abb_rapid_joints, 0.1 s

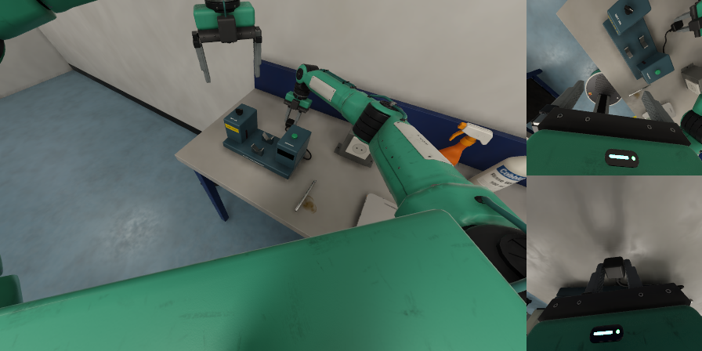R joints 74 25 -73 38 88 -88 54, 774 -292 48, -12 24 -96, -68 -73 -10, 37. L joints 114 11 -91 80 113 -97 71, 578 -37 391, 0 0 -100, 0 -100 0, 110. Torso joints 689. Camera 128 -16 608, 54 -12 -83, -21 -98 0
T_ROB_R: MoveAbsJ [74.0,24.7,-73.0,38.2,88.1,-88.3,53.5], vmax, fine, tool0;
T_ROB_R: g_MoveTo 36.8;
T_ROB_L: MoveAbsJ [114.0,10.6,-91.3,80.3,112.7,-97.0,71.0], vmax, fine, tool0;
T_ROB_L: g_MoveTo 110.0;
Set_torso [689.5];

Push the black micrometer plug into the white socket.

T_ROB_R: MoveAbsJ [76.1,31.3,-76.1,52.3,87.2,-87.2,62.1], vmax, fine, tool0;
T_ROB_R: g_MoveTo 27.4;
T_ROB_L: MoveAbsJ [114.0,10.6,-91.2,80.4,112.7,-97.0,71.1], vmax, fine, tool0;
